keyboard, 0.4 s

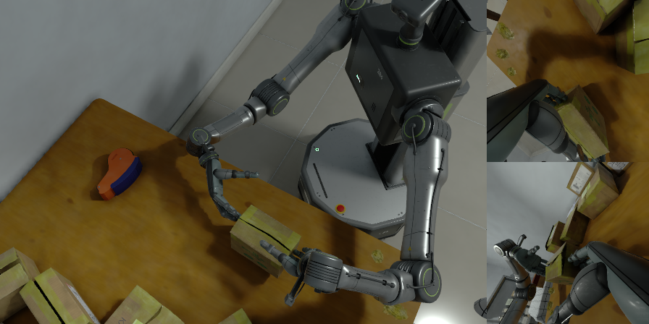R -23 1229 566, 92 -6 -40, -37 26 -89, 114, tips 18 -13 147, 25 124 148, 5 124 149, -15 125 145, -33 123 122. L 64 1196 374, -63 49 60, -54 -84 11, 114, tips 18 13 147, 25 -124 148, 5 -125 149, -15 -125 145, -33 -123 122. Camera 2127, -2 87 48, 100 3 0

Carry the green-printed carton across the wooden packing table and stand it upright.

R> a43 r2 w34 i1 e5 j1 L> a43 r5 w26 i5 q1 j8 x12 index 0 7 1
